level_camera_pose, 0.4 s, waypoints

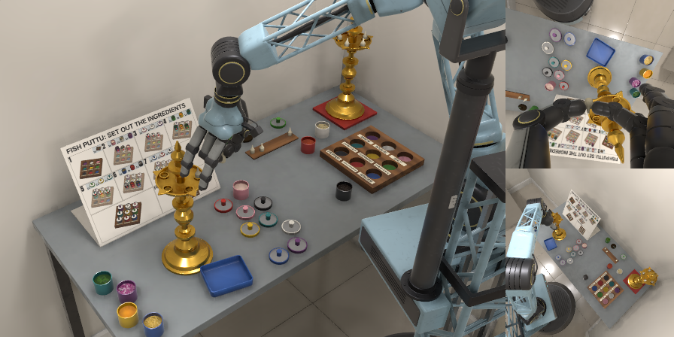R -70 926 1188, -9 99 8, -66 0 -75, 8, tips 0 -18 158, 30 94 176, 0 13 160, -30 95 176. Base. Camera 1284, 0 63 78, 100 0 0
R482732547491599508434500425008t500500500i500500500m500500500r500500500 B500500500

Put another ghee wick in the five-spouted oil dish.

R465739539492599511418500443000t500505497m500493496
